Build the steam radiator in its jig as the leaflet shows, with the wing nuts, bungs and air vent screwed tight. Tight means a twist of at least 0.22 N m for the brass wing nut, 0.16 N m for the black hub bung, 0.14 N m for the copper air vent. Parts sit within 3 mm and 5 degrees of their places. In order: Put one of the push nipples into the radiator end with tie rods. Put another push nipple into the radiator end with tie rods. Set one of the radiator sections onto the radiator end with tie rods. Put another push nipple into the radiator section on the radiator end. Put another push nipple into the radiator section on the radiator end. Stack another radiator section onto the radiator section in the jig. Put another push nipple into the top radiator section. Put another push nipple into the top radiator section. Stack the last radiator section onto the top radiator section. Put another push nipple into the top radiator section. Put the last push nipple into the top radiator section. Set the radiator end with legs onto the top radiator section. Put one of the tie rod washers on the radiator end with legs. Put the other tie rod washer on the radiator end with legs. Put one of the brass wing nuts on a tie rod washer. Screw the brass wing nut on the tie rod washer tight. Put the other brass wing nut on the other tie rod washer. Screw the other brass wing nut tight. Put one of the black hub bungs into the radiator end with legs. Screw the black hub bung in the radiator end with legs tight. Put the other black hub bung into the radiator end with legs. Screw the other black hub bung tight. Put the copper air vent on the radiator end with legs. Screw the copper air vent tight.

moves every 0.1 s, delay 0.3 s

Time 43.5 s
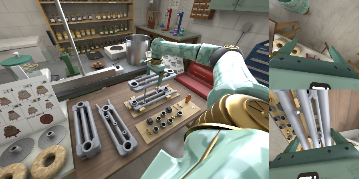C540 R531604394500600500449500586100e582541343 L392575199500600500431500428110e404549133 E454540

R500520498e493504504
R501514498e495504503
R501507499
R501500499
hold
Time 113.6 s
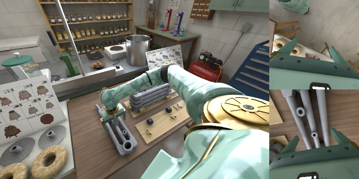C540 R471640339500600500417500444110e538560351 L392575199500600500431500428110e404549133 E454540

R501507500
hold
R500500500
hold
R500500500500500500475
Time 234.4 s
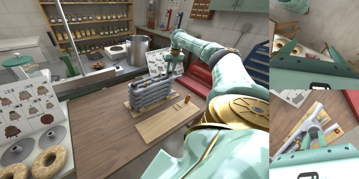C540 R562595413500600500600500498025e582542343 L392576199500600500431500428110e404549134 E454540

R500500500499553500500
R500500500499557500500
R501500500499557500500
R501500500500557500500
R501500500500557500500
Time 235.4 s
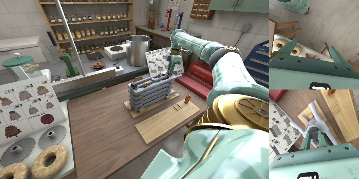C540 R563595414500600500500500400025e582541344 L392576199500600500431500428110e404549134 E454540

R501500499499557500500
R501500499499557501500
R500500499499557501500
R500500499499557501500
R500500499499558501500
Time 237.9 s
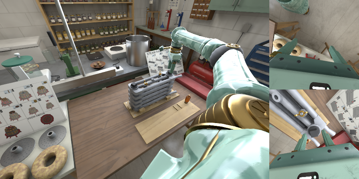C540 R563591413500600500502500600051e582539343 L392576199500600500431500428110e404549134 E454540

R534513475500465500500
R538517472500460500500
R540517471500458500500
R540519471500458500500e527516470 Le500501500
R536526473499462500500e521519472
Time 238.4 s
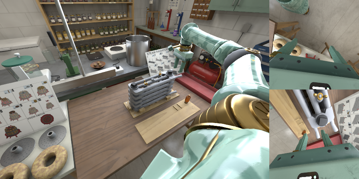C540 R574588405500600500462500592046e594541335 L392576199500600500431500428110e404549134 E454540

R532534477499467500500
R522541484500477500500
R513546490500486500500
R506541496500493500500e500511497
R502534499
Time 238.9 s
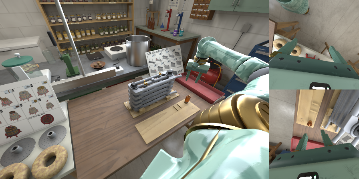C540 R594602391500600500410500544046e608550320 L392576199500600500431500428110e404549134 E454540

R500525500
R500516500
R500507500
hold
hold
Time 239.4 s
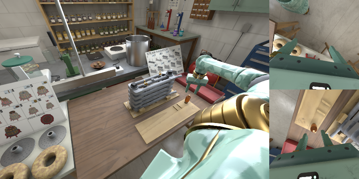C540 R598622388500600499405500531046e608554318 L392576199500600500431500428110e404549134 E454540

R500500500
R501503500500495500500
R501507500500491500500
R501512500500491500500
R500517499500493500500
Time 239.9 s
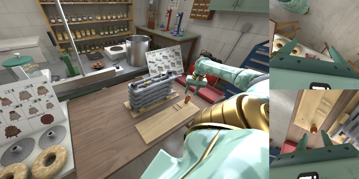C540 R598624388500600500405500530046e608554318 L392576199500600500431500428110e404549134 E454540

R500521499e497505502
R500523500e495507505
R500521500
R501516500
R501509500
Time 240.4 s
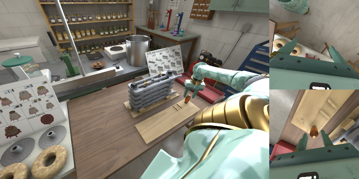C540 R598633388500600499402500519046e607555320 L392576199500600500431500428110e404549134 E454540

R500502500501500500460
R500499499501500500460
R500499499500500500462
hold
R500498500
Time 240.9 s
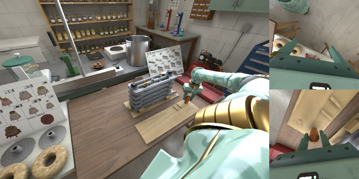C540 R598639388500600500402500518029e605556322 L392576199500600500431500428110e404550134 E454540

R500490500
R500479499
R500464499
R500453500500499500500e508496489
R498445500500495500500e506495494
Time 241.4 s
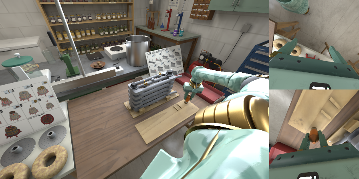C540 R598636388500600500402500519029e605556321 L392576199500600500431500428110e404550134 E454540

R494445500499490500500e503493497
R487452501499479500500e499493504
R480464501500468500500e497494507
R476476502500460500500e495497509
R474485502500457500500e494499509
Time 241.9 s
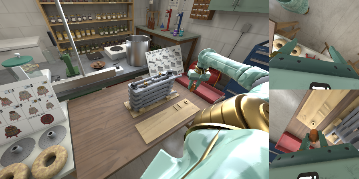C540 R596610388500600500400500507029e609553316 L392576199500600500431500428110e404549134 E454540

R473489502500456500500
R473490501500456500500
R474490501500456500500
R474489501500456500500e493498509
R474489501500457500500e492499510
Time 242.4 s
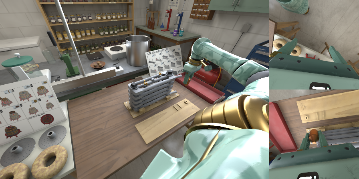C540 R583600389500600500423500436029e607552320 L392576199500600500431500428110e404549134 E454540

R474489502500457500500e491497511
R474489502500456500500
R474490501500456501500
R474490501501456501500
R474490501501457501500
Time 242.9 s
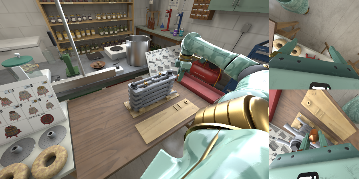C540 R569594390501600500495500400029e603549326 L392576199500600500431500428110e404549134 E454540

R474489501500457500500
R474489501500456500500
R474489501500456501500
R474490502501456501500
R474490502501456500500
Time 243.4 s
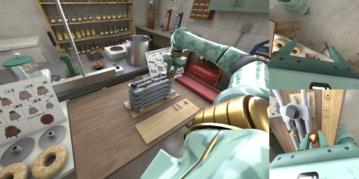C540 R554589391500600500570500428029e597544332 L392576199500600500431500428110e404549134 E454540

R474489501500457500500
R476489501500460501500
R479492501500464501500e488490508
R483496501501470500500e490490506 Le500499499
R486500500501477500500
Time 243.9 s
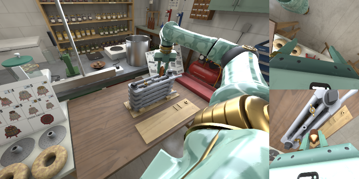C540 R540583392500600500600500502029e590539339 L392576199500600500431500428110e404549134 E454540

R492506500500486501500
R497511500500493500500
R500508500
hold
hold
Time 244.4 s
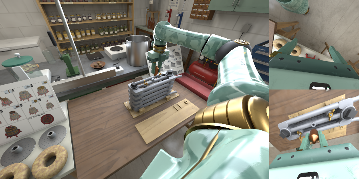C540 R533584392500600500590500544029e585535342 L392576199500600500431500428110e404549134 E454540

R498504505
R496509509
R496511508
R498512504
R500510501
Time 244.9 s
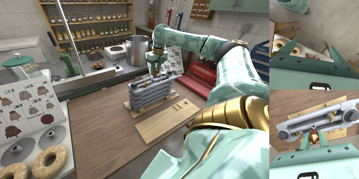C540 R532587394500600500589500545029e584536342 L392576199500600500431500428110e404549134 E454540

R501508499500504501500
R500505500500523501500
R500502500500544500500
R500501500500554500500
R500501500500556500500e500496500 Le500500499
